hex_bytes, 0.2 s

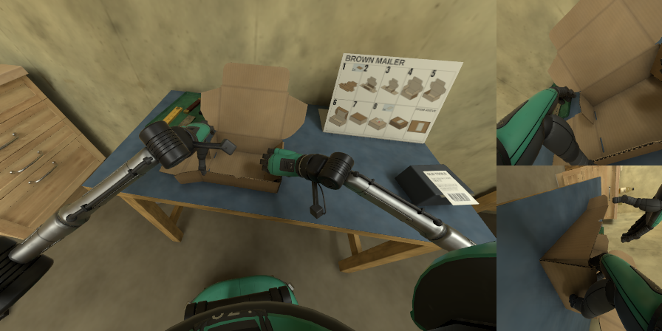R 107 431 350, 10 73 68, -99 2 13, 32, tips 15 30 124, 19 80 125, 3 75 125, -13 73 121, -28 74 109. L -115 363 349, 0 97 23, -4 23 -97, 96, tips 15 22 118, 21 -116 118, 4 -117 119, -12 -118 115, -28 -114 95. Base. Head -9 43. Camera 1277, 2 77 63, 100 -2 0

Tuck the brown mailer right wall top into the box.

800800800800800800D188008008008008008008008008008008008008008008008087FA83D8008008000007E682C7E98017DF7E78007D37EF8007D77E57FC7D67EC800800800800800
